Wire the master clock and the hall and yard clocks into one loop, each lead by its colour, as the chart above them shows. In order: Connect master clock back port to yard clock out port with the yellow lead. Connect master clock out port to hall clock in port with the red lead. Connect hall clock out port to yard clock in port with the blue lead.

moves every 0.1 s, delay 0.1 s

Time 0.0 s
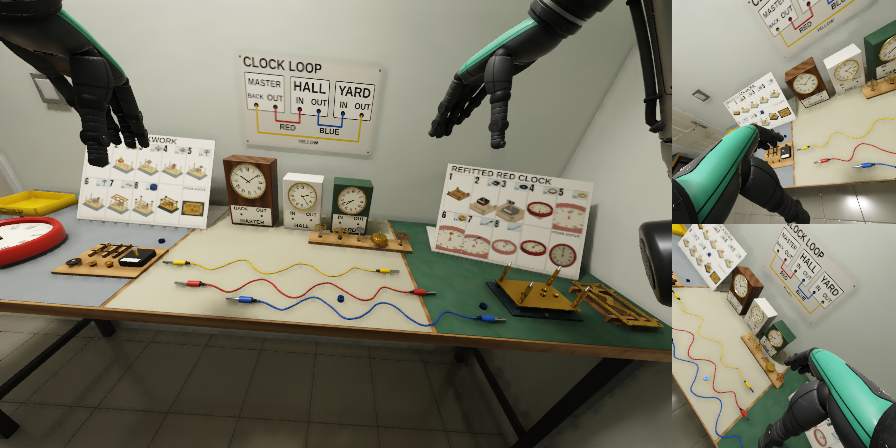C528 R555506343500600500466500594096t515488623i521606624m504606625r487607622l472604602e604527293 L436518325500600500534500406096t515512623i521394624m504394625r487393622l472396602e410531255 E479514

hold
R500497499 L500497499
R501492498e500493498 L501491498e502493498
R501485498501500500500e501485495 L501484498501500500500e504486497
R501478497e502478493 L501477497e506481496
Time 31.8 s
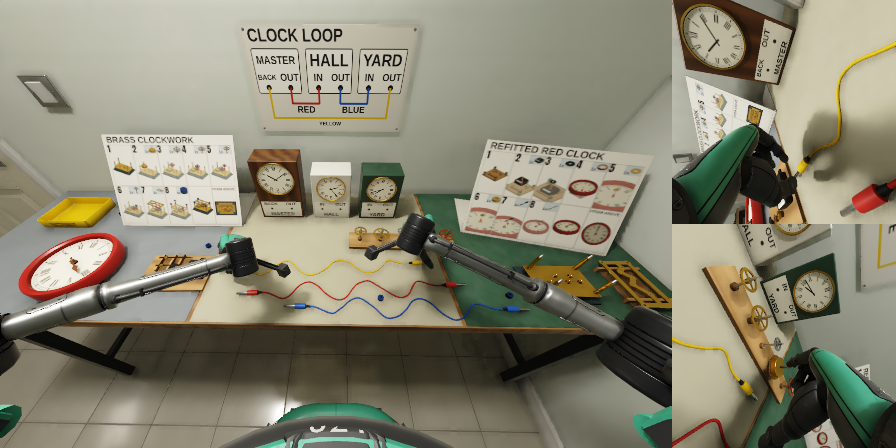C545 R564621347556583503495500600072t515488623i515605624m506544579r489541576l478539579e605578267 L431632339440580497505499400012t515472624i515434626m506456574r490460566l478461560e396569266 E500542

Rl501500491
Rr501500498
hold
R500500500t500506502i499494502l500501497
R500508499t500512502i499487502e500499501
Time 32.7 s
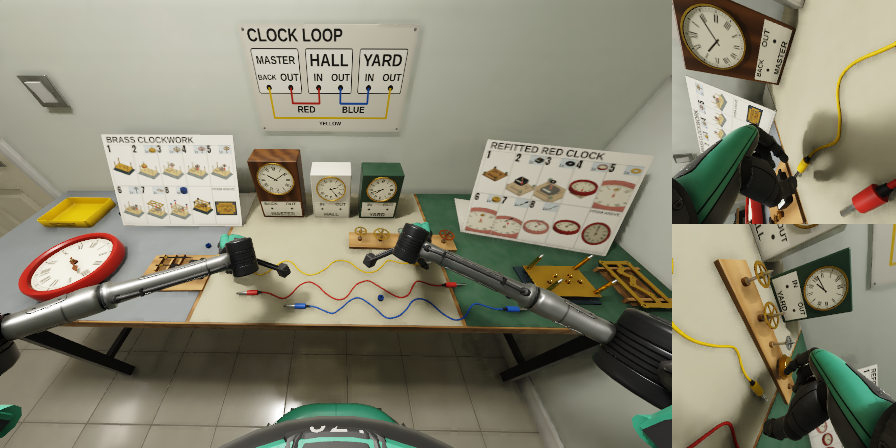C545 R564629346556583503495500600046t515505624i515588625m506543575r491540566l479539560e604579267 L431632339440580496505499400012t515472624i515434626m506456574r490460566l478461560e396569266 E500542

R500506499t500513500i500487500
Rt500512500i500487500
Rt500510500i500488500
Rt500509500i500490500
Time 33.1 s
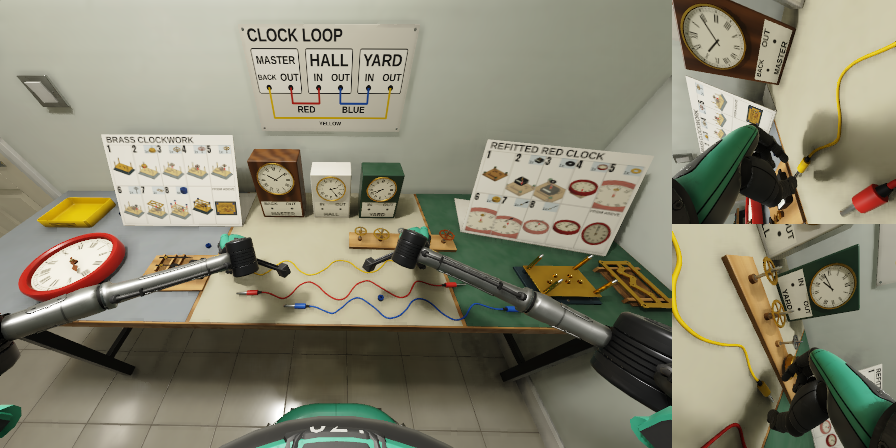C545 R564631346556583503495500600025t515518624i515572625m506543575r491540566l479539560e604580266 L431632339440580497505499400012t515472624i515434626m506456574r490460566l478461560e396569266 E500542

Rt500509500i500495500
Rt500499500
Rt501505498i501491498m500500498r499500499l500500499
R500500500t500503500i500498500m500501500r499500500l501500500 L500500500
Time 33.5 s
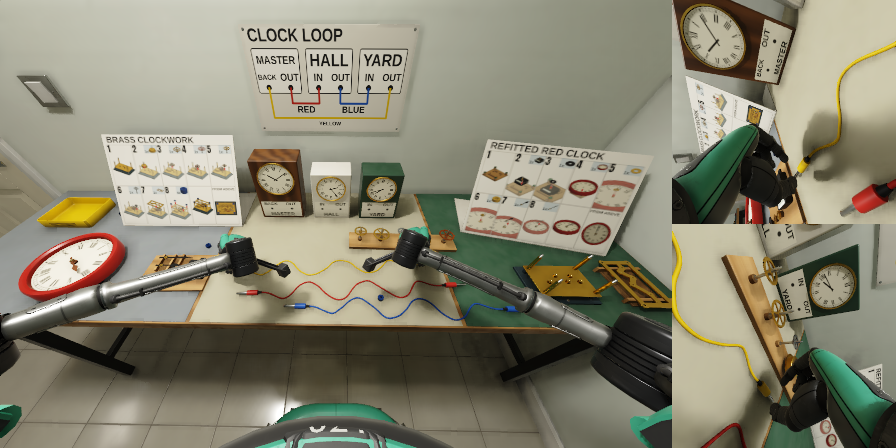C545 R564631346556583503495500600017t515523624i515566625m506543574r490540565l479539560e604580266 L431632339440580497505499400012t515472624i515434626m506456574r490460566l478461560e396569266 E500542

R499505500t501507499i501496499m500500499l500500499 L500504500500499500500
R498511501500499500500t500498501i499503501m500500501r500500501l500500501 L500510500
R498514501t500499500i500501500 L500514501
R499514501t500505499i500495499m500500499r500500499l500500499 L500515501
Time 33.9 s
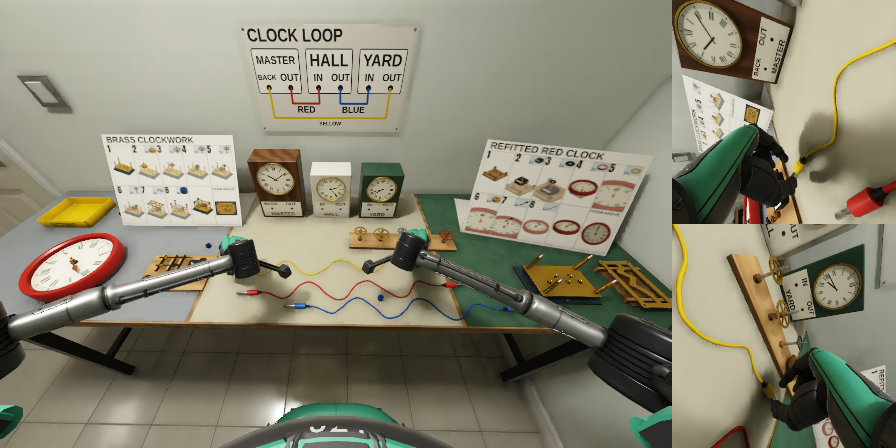C545 R564635346556582503495500600013t515526624i515565625m506543574r490540566l478539560e603581266 L431635340440580496506499400012t515472624i515434626m506456574r490460566l478461560e397570266 E500542

R499512500t500501500i500501500m500500501r500500501l501500500 L500513500
R500509499t500505499i500497499m500500499r500500499l501500499 L501509499
R500504499t499498501i499504501m500500501r500500501l500500501
L500501500
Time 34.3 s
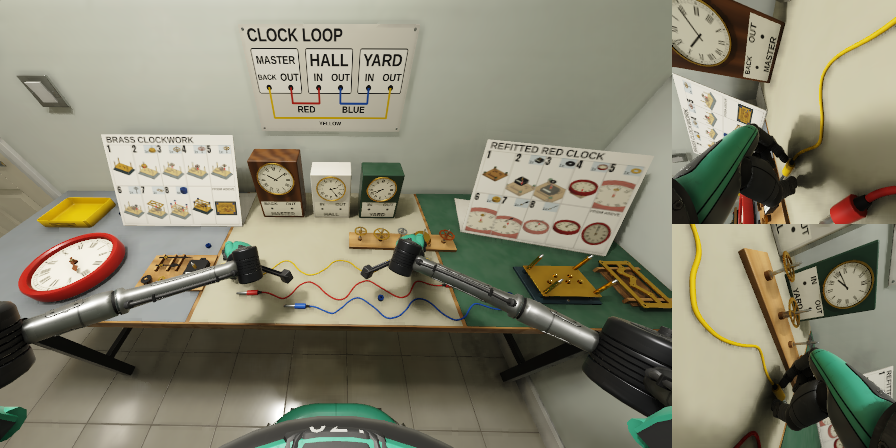C545 R564639346556583503495500600008t515530624i516563624m506543574r490540566l479539559e602582266 L432639340440580496506499400012t515472624i515434626m506456574r490460566l478461560e398572266 E500542

Rt500498501
hold
R500500500
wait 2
R500500500
R500501500 L500500500
L500501500
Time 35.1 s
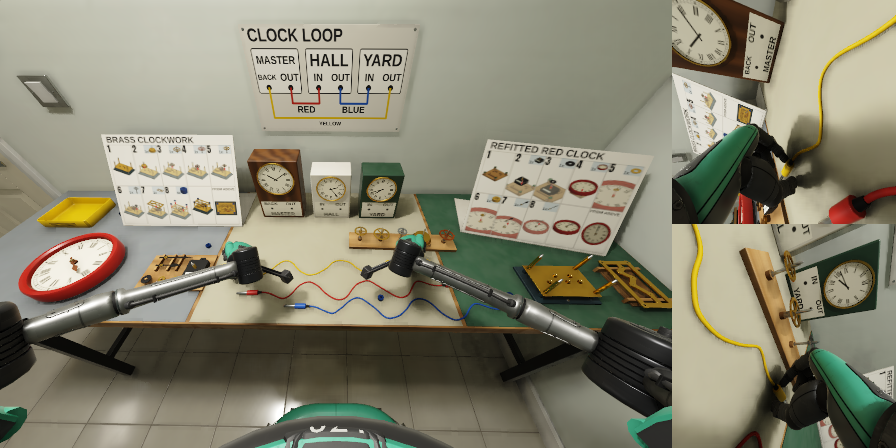C545 R564639346556583503495500600011t515528625i515565625m506543574r490540566l478539560e602582266 L431640340440580496506499400012t515472624i515434626m506456574r490460566l478461560e398572266 E500542

hold
hold
R500501500
hold
R500501499
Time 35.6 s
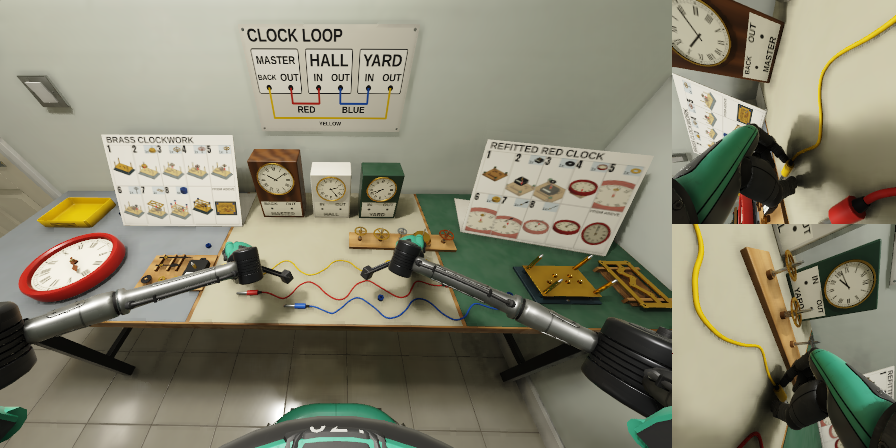C545 R564639346556583503495500600011t515528624i515565625m506543574r490540566l478539560e602583266 L432640340440580496506500400012t515472624i515434626m506456574r490460566l478461560e398572267 E500542

hold
Lt500500501
hold
Rt500503500i500498500 Lt500498501i500503500
R501500501t500505500i500495500 L500500500t500494500i500506500
Lt500494500
Rt501505500i501495500 Lt501493500i501507500
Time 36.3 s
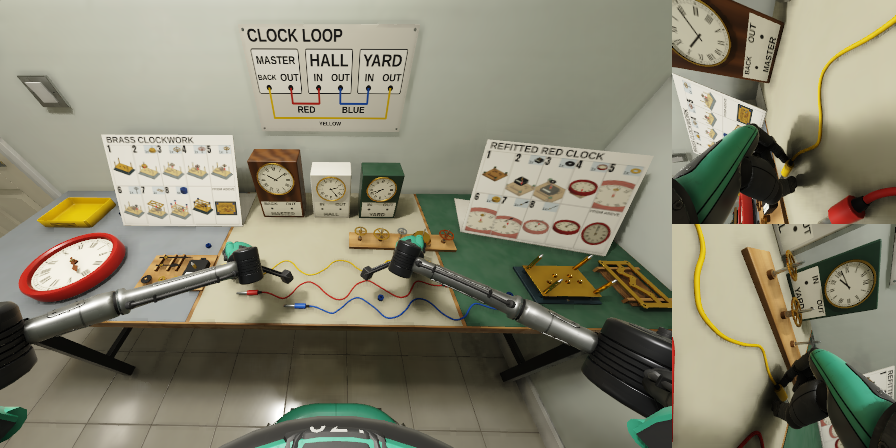C545 R564639346556583503495500600007t515532624i515563626m506543574r490540566l478539560e602583266 L432640340440580496506499400008t515469625i515437626m506456574r490460566l478461560e398572267 E500542

Rt501505500i501494500 Lt500494500i501507500
Ri501494500 Lt500494499i501508499
Rt500501499i500497499 Li501507498
Rt500506498i501492497m500500499r500500499l501500499 Lt501490496i502512495m500500498r500500498l501500498
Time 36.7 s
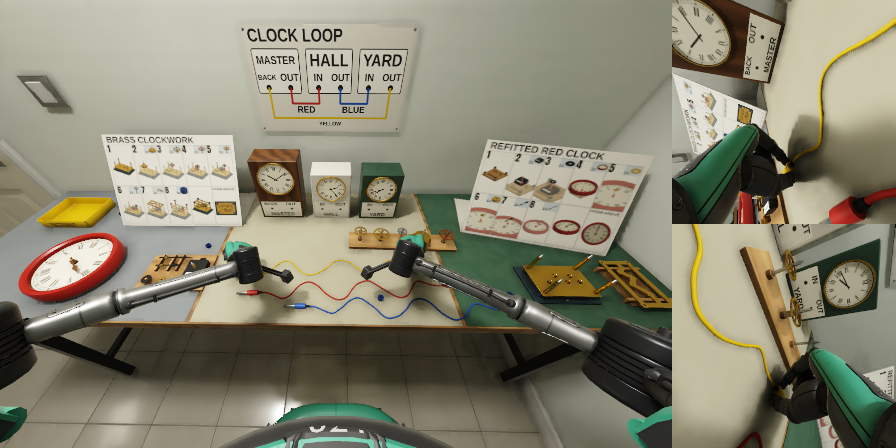C545 R564639346556583504494499600002t515535625i515561627m506543574r490540566l478539560e602583266 L432639340440580496506500400002t515465625i515440627m506456574r490460566l478461560e398572267 E500542

Rt501512496i502487495m500500497r500500497l501500497 Lt502484494i503517493m500500497r500500497
Rt501515495i502485495 Lt502483493i503518493m500500497l501500497
Rt502516494i503485494m500500497r500500497 Lt502483494m500500497r500500497l501500497
Rm500500497r500500497l501500497 Lm500500497r500500497
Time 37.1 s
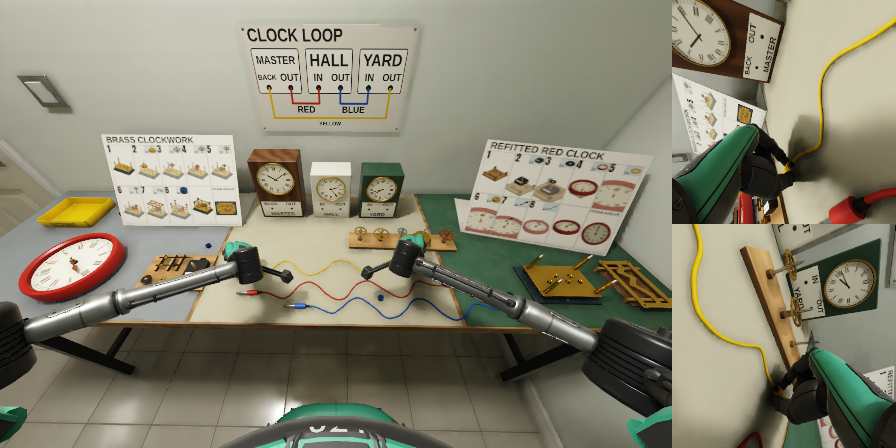C545 R564639346556583504495499600001t515536624i516559626m506544572r490540564l479539557e602583266 L432640340440580496506500400000t515464624i516441626m506456571r490460563l479461557e398572267 E500542

Rt502515495m500500497 Lm500500497l500500498
R500499500m500500497r500500497 L500498500m500500497r500500497l500500498
R499490500m500500497r500500497l500500498 L499490499
R499481500500499500500t501512496i501487496m500500497l500500498 L499480500500501500500t502486495i503515495m500500497r500499497l500499498
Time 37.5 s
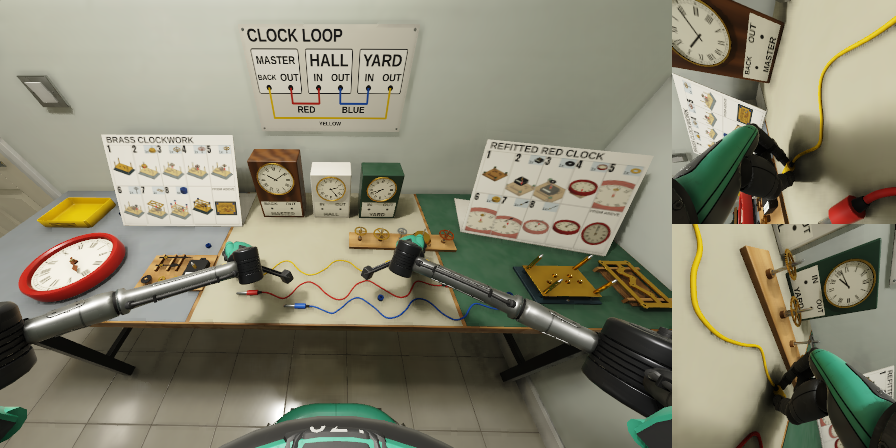C545 R564639346556583503495500600000t515536624i516559625m506544568r490540560l479539555e602582266 L432639340440580496506499400000t515464624i516441626m506456568r490460560l479461554e398571266 E500542

R498476501500494500500t501508498i500492498m500500497r500501497l500501498 L502478500500506500500t502491497i502510497m500500497l500499498
R497477501500489500500t501506498i500493498m500500497l500501498 L504481501500512500500t501492498i501509498
R495481501500485500500i501493498m500501498e515486498 L505485501500516500500m500499498r500499499l500499499
R494485501500483500500r500502499l500501499 L505488502500518500500i501509497r500498499
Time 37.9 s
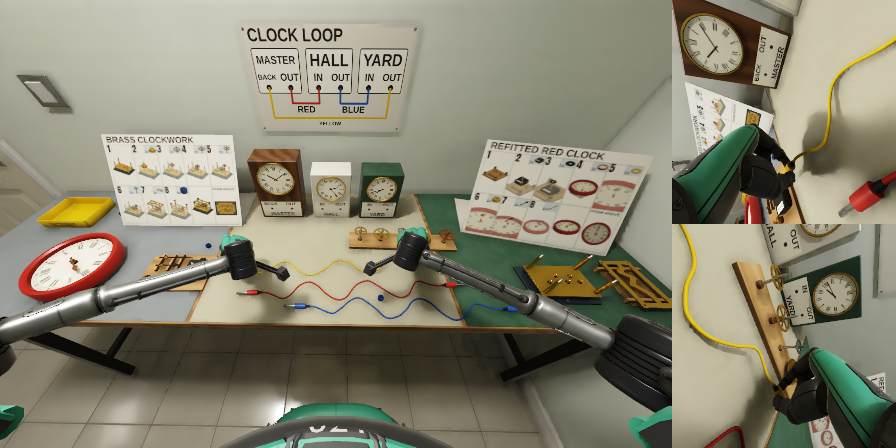C545 R563630347556583510484500599001t515535624i516559626m507544565r490541557l479540552e607578265 L432631340440580503494499400001t515464624i516441626m507456565r490459558l479460552e393567264 E500542

R494487501500482500500 L506490503500519500500e487485492
R494486501500481501500 L505490504500519500500e488484492
R494486501500481501500 L505490503500519500500
R493486500500481500500t501508498 L505490502500519500500t501489497i501510497
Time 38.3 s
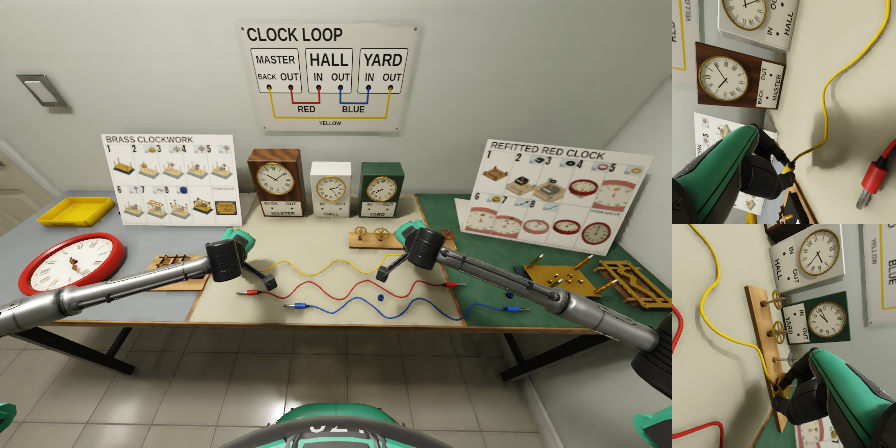C545 R560624348551583524458500591002t515535624i516559626m507545564r490542557l478541552e613572262 L435627342443580519468499405002t515465625i516441626m507455564r490458557l478459552e388561260 E500542

R493488501500482500500t501509497i501491497 L505491502500519500500t502488496i502511496
R494490503500482500500t501508498i501493498 L505493504500519499500t502486496i502513496r499499499l500499499
R495493505500481500500t501509497i501491497m500500499 L505495507500519499500t502485495i503515495m500500499
R495496506499481501500t501511497i502489497r499501499l500501500 L505496509500519499500t502484494i503516494
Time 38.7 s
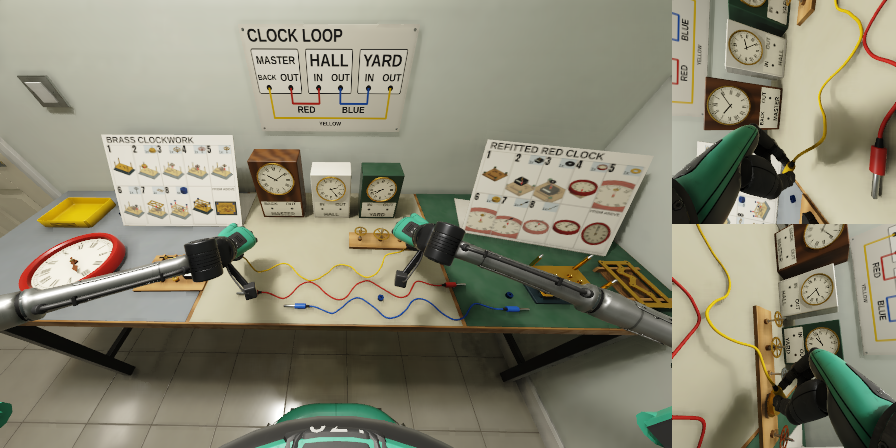C545 R557620349543582537436500577002t515535624i516559626m507545564r490542557l478541552e618567261 L437623344450580534443499418001t515464625i516441626m507455564r490457556l478458551e385556256 E500542

R496497507499481501500t501512496i502488496 L506497510500519500500t502484494i503518493
R495498507500481500500t502514495i503486495l500501499 L506499511500519500500
R496498507500482500500t502515495i503485494 L507499511500519499500
R495498506500482501500i502485494 L506499511500519499500
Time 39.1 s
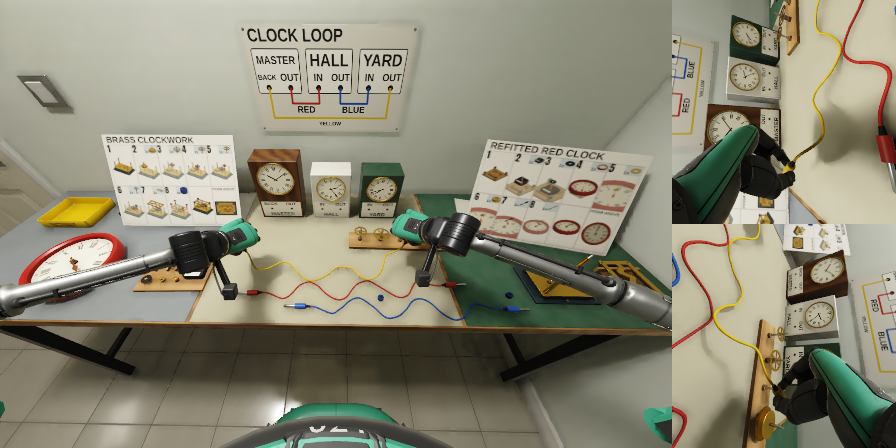C545 R554619352532583547417500556001t515536624i516559626m507545563r490543556l478542551e620563261 L440622349461580546423499437001t515464624i516441626m507455563r490457556l478458551e384554256 E500542

R496498507500481501500 L506498511500519500500
R496499509500481500500 L506499511500520500500
R497499516500481500500 L506499512500520499500
R498499524500482500500 L505499515500519499500
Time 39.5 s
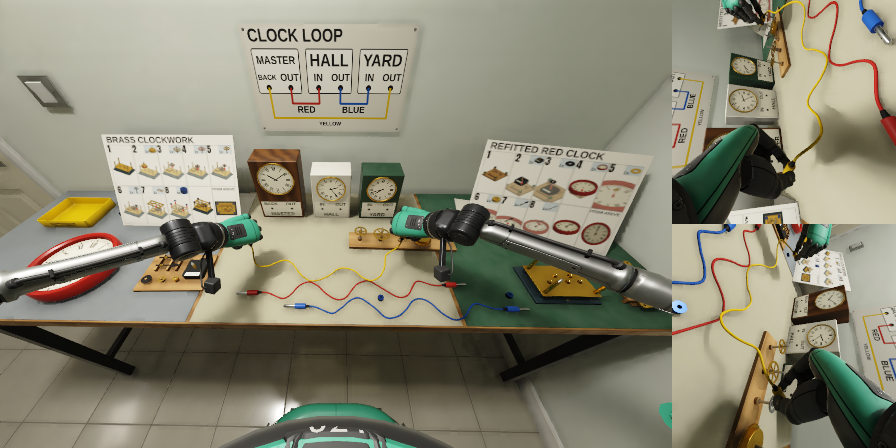C545 R552618356518583553405500532001t515536624i516558625m507545563r490543556l478542551e620559264 L444622354476580555408499461001t515464624i516441626m507455563r490457556l478458551e384550259 E500542

R500498531500484501500 L504500519500516500500
R499500534500486501500 L504501523500514501500
R498502535500488500500 L505503526500514500500t502486495i502514495e514513519
R497506531500490500500e475508524 L505505533500515500500t501491497i501509497e520526521
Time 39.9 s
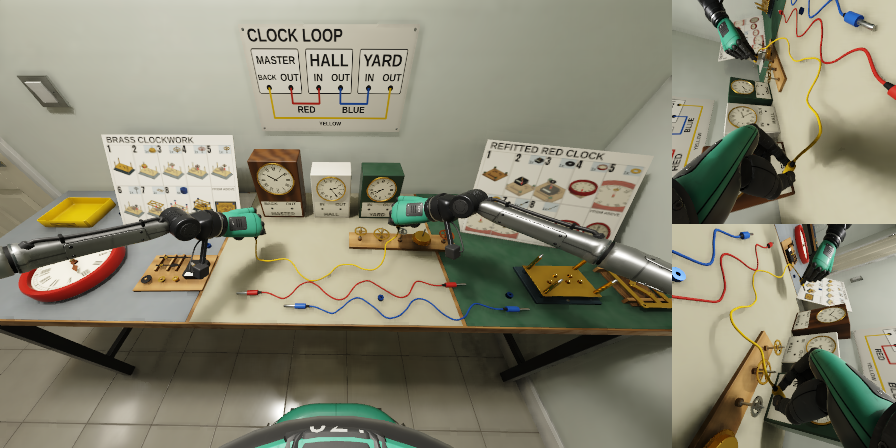C545 R551618370506583556401500511001t515536624i516558625m507545563r490543556l478542551e612560273 L446622363488580559402499482001t515464624i516441626m507455563r490457556l478458551e389549267 E500542

R497511527500492500500e475509521 L505508537500515500500
R498518520e478510515 L504509535500511499500t501489497i501510497
R498522513t501511497i501491497m500500499 L502512528500506499500t502488496i502512496
R500521507t501509497i501492497 L500512521t501486495i502514495
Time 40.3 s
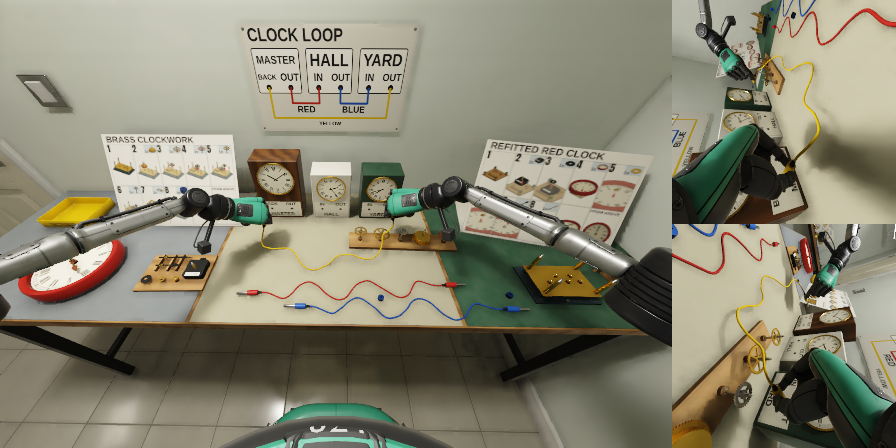C545 R550624380501583556400500501001t515536624i516558625m507545563r490543556l478542551e603564280 L448626377500580560400500500001t515464624i516441626m507455563r490457556l478458551e400559277 E500542

R501517503t501507498i501494498 L499511516t501488496i502513496
R501510500m500500501r500500501l501499501 L499507509t501487496i502514495
R500503500t501506498 Lt501492498i502509497
Lm500500501
